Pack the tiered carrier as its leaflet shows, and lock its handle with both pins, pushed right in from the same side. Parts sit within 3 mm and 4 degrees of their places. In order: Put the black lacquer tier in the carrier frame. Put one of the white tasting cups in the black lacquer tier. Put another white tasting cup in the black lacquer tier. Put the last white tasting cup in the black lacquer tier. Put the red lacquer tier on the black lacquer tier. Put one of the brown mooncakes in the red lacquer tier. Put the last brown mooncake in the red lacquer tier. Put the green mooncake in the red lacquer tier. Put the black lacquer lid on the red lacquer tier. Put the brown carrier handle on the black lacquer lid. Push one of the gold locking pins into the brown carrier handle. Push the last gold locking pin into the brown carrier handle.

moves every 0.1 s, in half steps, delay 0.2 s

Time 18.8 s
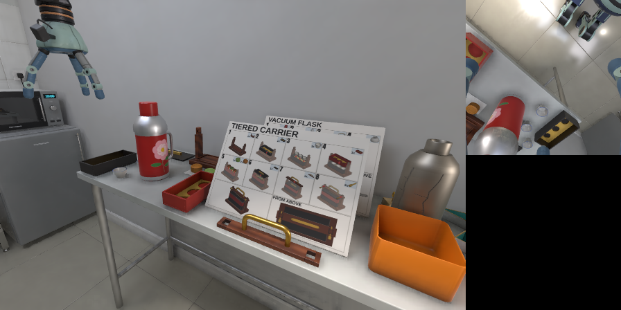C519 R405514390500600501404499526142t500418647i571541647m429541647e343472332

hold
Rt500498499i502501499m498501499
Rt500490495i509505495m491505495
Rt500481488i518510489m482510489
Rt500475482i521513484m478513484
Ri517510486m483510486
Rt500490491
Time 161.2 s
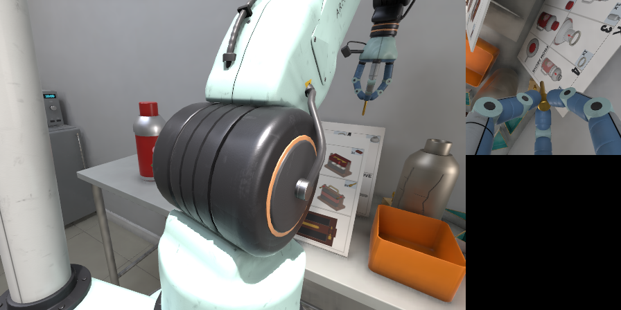C519 R601512414501600508550493586009t500488646i511506646m489506646e544452344

B510539500
B510539500
B510539500
B510539500
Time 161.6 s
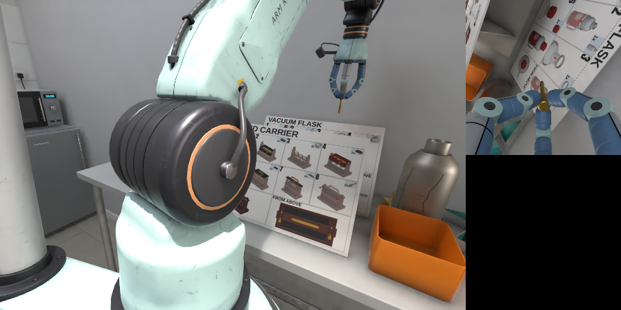C519 R587512423501600508550493586009t500488646i511506646m489506646e530452352

B509538499
B509537499
B509537500
B509535500
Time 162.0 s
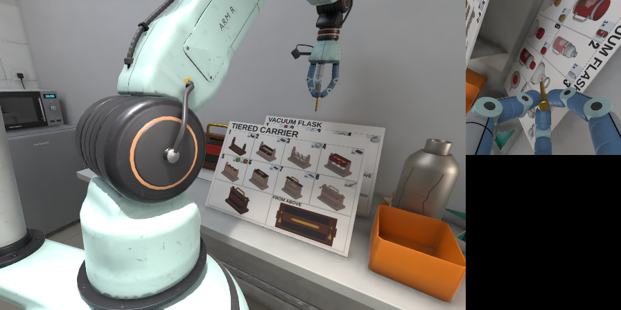C519 R572512431501600508550493586009t500488646i511506646m489506646e515452361

B509534500
B508532500
Ri489495495m510495495 B507529500
B507526500
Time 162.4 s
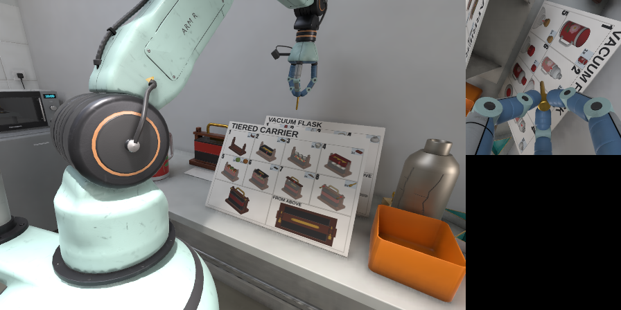C519 R558512439501600508550493586009t500488646i511506646m489506646e501452369

B506523500
B505521500
B504518500
B504514500
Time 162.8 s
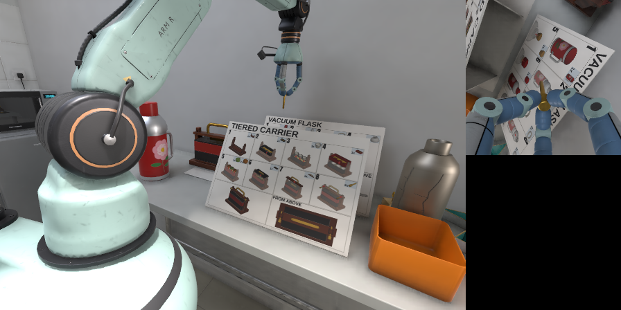C519 R549512445501600508550493586009t500489646i511507646m489506646e490452375

B503511500
B502507500
B501503500
hold
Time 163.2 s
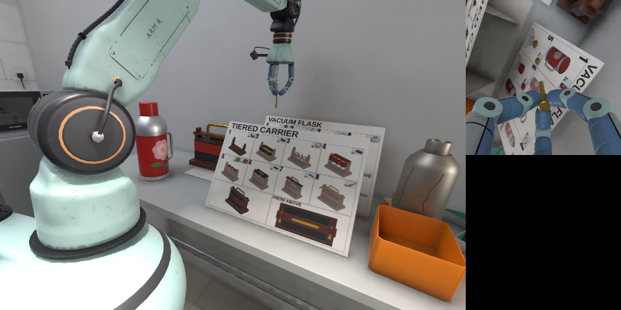C519 R543512448501600508550493586009t500489646i511507646m489506646e485452378

hold
hold
hold
R476502510507504496500t500507497i490494494
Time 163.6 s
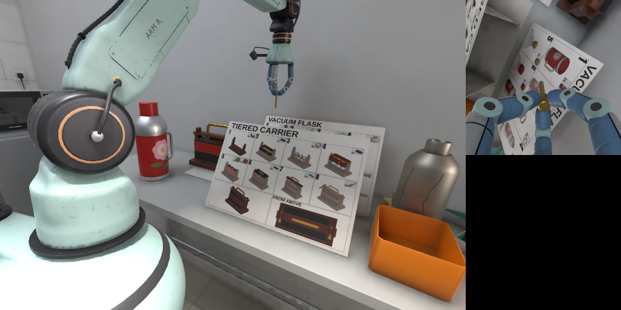C519 R543512448501600508550493586009t500489646i511507646m489506646e484452379

R449502521517508493500
R424502529526512489500
R414504535532518488500
R407506536540522488500
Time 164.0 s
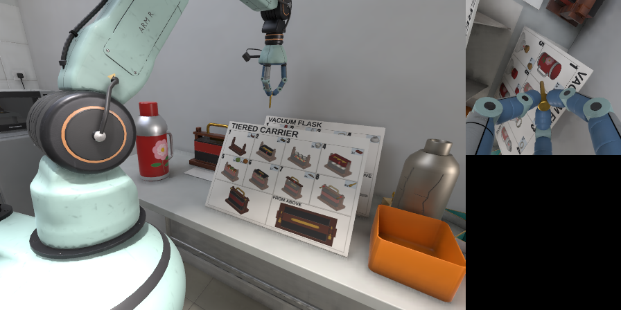C519 R534512452507598518554481582009t500488646i511506646m489506646e475445373

R409510535546524491500
R414516532548524495500
R420522529548524499500
R423530527549524501500
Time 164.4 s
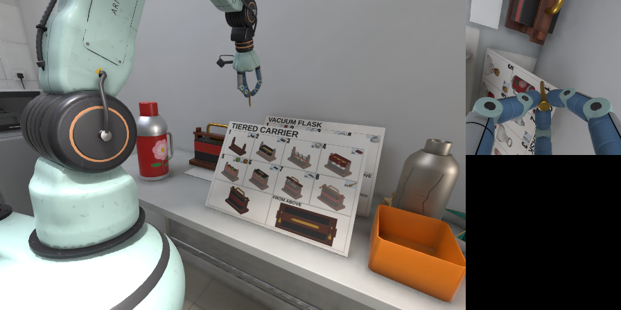C519 R517514460518589542564457564009t500488646i511506646m489506646e463437363

R427538522550524503500
R439546515547522505500
R448552510545518506500
R455556506542518505500
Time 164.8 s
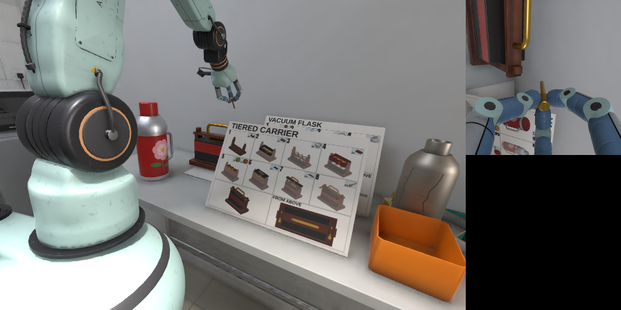C519 R501520465527569567573440532009t500488646i511506646m489506646e455434354

R458560504542516505500
R469564499541514503500
R477566497540512502500
R487570494539512500500
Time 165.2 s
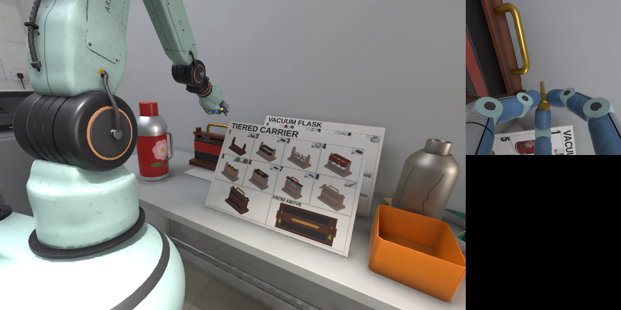C519 R493532466535547581578437503009t500488646i511506646m489506646e455435360

R496570493537512499500
R506570494537512499500
R515566494536510498500
R525560492533510497500m511496494
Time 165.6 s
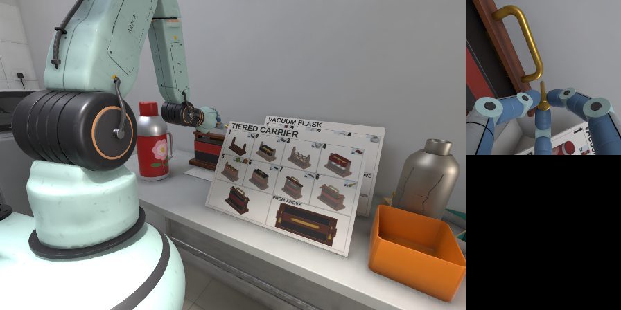C519 R491546465543524587577440478009t500488646i511506646m489506646e458445382

R535550493528512497500
R538540494525510499500
R535532493521508499500
R534522494515506498500
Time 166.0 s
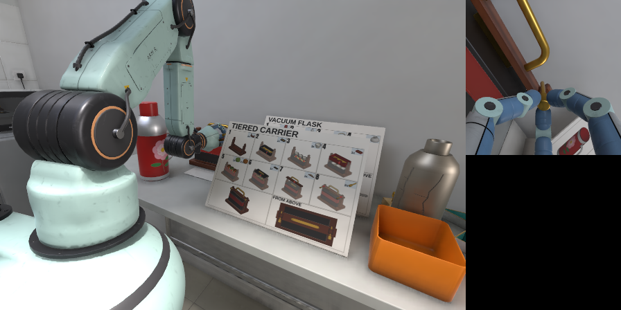C519 R497557463550504586574446460009t500488646i511506646m489506646e464466404

R528516497509506499500
R516510500504504500500
R504502500
hold
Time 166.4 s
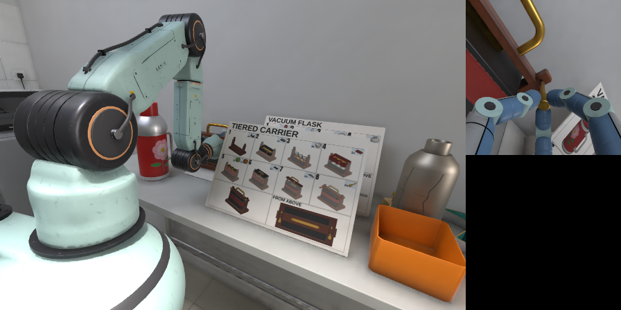C519 R503562462554495584572450451009t500488646i511506646m489506646e470477411

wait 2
R504502502500498500500
R506504506
R509504507498496501500
R506502506
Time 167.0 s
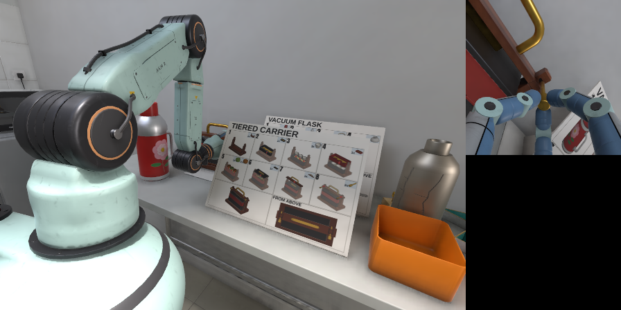C519 R504562462554495584572450451009t500488646i511506646m489506646e471478411

R504502507
R505502509
R506500510
R506500510
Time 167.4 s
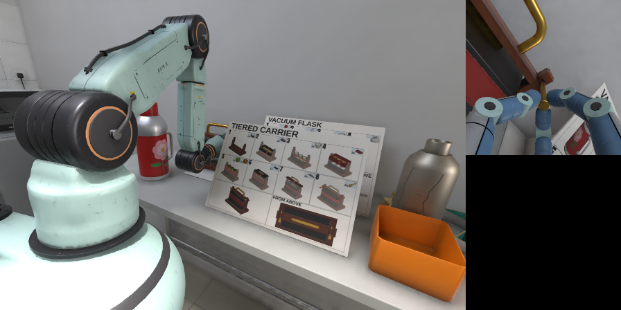C519 R505563463552496585573450453009t500488646i511506646m489506646e472478411

R505500509
R505500509
R506500510
R506500510
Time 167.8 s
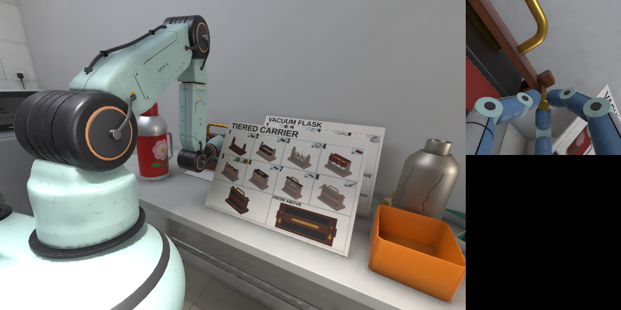C519 R506563466552496585573450453009t500488646i511506646m489506646e473478410

R505500509
R505500509
hold
Ri489495493m510495495
